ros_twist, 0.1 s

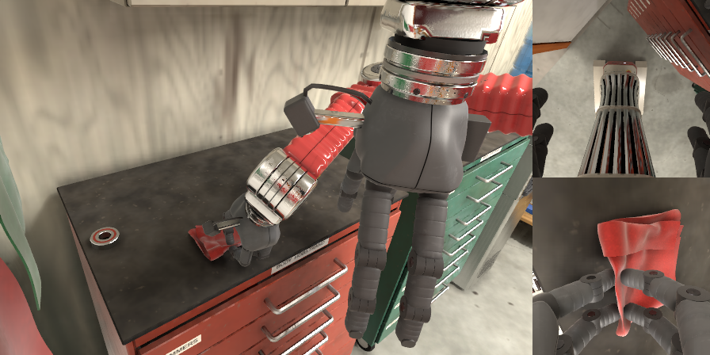R 559 -243 29, 29 -41 -87, 50 -70 50, 0, tips 18 -9 144, 18 7 143, -18 9 144, -18 -8 143. L 399 -5 266, 0 0 -100, 0 -100 0, 126, tips 18 74 147, 18 -74 147, -18 -74 147, -18 74 147. Camera 477 235 479, 8 -84 -53, -99 -14 7

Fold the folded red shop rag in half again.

right_twist: {linear: {x: 0.000, y: 0.000, z: 0.000}, angular: {x: 0.00, y: 0.00, z: 0.00}}
right_gripper: {position: 0.029}
right_thumb: {thumb_x: 0.000, thumb_y: -0.026, thumb_z: 0.011}
right_index: {index_x: 0.000, index_y: 0.030, index_z: 0.011}
right_middle: {middle_x: 0.000, middle_y: 0.032, middle_z: 0.001}
right_ring: {ring_x: 0.000, ring_y: -0.033, ring_z: 0.001}
left_twist: {linear: {x: 0.000, y: 0.000, z: 0.000}, angular: {x: 0.00, y: 0.00, z: 0.00}}
left_gripper: {position: 0.126}
left_thumb: {thumb_x: 0.000, thumb_y: 0.000, thumb_z: 0.000}
left_index: {index_x: 0.000, index_y: 0.000, index_z: 0.000}
left_middle: {middle_x: 0.000, middle_y: 0.000, middle_z: 0.000}
left_ring: {ring_x: 0.000, ring_y: 0.000, ring_z: 0.000}
